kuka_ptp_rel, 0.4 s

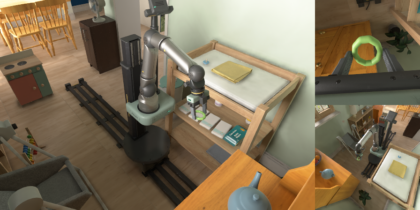R joints 3 3 -2 100 1 62 -1, 513 -40 952, 26 -1 -96, 8 100 1, 64. Torso joints 282. Base. Camera 971 -728 1689, -57 50 -65, 65 76 1

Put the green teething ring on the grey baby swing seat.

PTP_REL {A1 6.89, A2 1.33, A3 -6.53, A4 6.27, A5 0.56, A6 -7.64, A7 -0.83}
GRIP(62.2)
